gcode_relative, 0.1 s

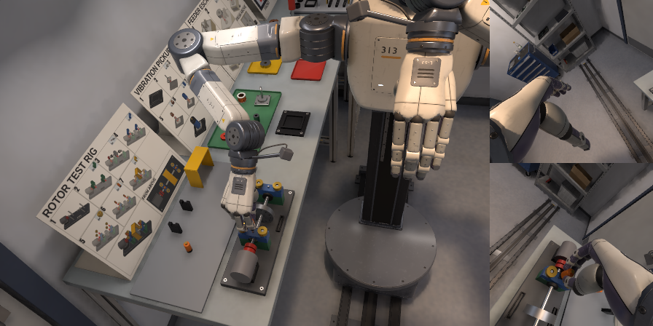R 475 -322 129, 0 0 -100, 100 0 0, 8, tips 15 35 124, 24 57 125, 6 58 126, -10 43 56, -22 42 51. L 508 -7 487, 0 0 -100, -100 0 0, 96, tips 15 12 123, 21 -106 124, 4 -106 125, -13 -107 122, -28 -104 102. Base. Camera 978 -37 948, -61 -32 -73, -30 94 -16

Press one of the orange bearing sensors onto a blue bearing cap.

T1 G91 G1 X-0.2 Y0.3 Z-2.0 A0.0 B0.0 C0.0 S0.0
